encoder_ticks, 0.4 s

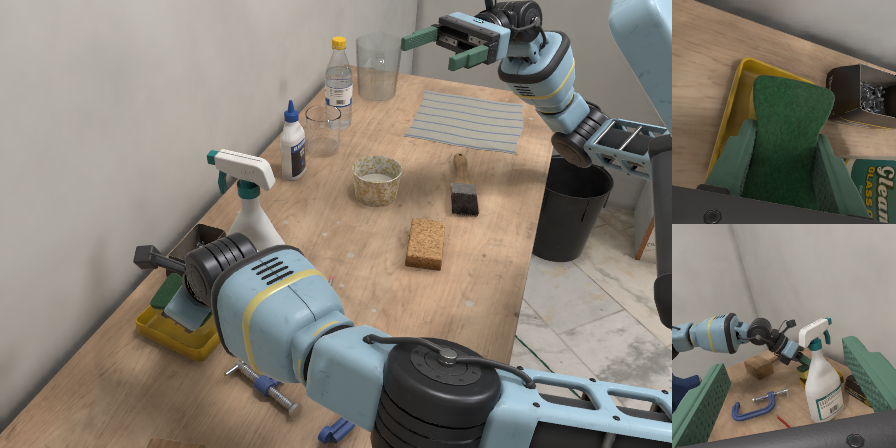R joints 81 47 -11 110 -76 56 -17, 538 -215 1235, 48 88 0, 88 -48 0, 90. L joints 130 22 -112 55 -73 41 29, 783 166 960, 57 -30 -76, -11 -95 29, 42. Torso joints 380. Camera 354 660 1594, 28 -73 -62, -93 -37 0
2974,2586,1927,3303,1187,2687,1859,90,3522,2303,768,2676,1217,2509,2384,42,380

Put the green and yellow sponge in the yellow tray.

2974,2585,1927,3302,1187,2687,1859,90,3502,2282,779,2632,1225,2510,2357,40,380
